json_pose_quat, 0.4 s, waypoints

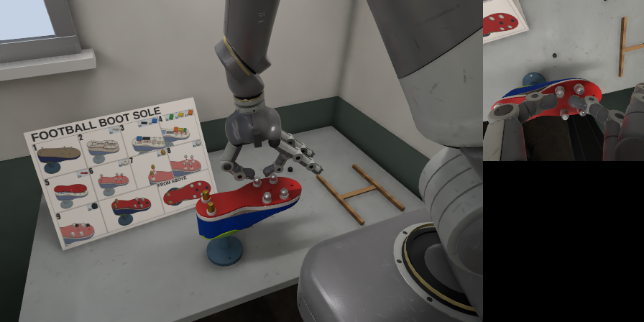R 452 93 192, -3 -12 -99, -24 -96 12, 17, tips 0 -22 157, 30 125 157, 0 19 160, -30 125 157. Base. Camera -78 331 656, 76 -28 -59, -36 -93 -2
{"arm": {"position": [0.452, 0.093, 0.192], "rotation": [0.059, 0.991, -0.122, -0.008], "gripper": 0.017, "thumb": [0.000, -0.022, 0.157], "index": [0.030, 0.125, 0.157], "middle": [0.000, 0.019, 0.160], "ring": [-0.030, 0.125, 0.157]}, "base": [0.000, 0.000, 0.000]}

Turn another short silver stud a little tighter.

{"arm": {"position": [0.451, 0.086, 0.191], "rotation": [0.057, 0.950, 0.305, 0.018], "index": [0.030, 0.124, 0.158], "ring": [-0.030, 0.124, 0.158]}}
